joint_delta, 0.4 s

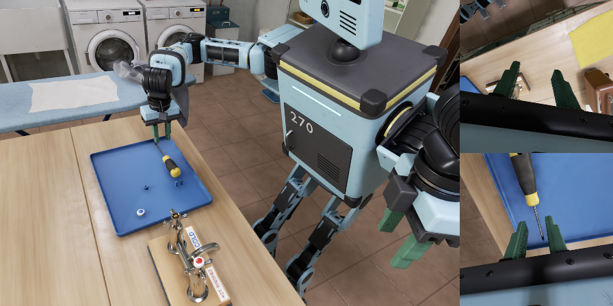R joints 96 65 -77 113 85 -92 -38, 439 -336 959, 0 0 -100, 100 -8 0, 28. L joints 158 66 -107 107 -64 110 2, 389 371 1214, 0 0 -100, 65 76 0, 50. Torso joints 456. Base. Camera 755 427 1563, -49 -61 -63, -82 57 9

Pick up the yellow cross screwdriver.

R486500495499487514500500 L502500499501498501555500 B500500500
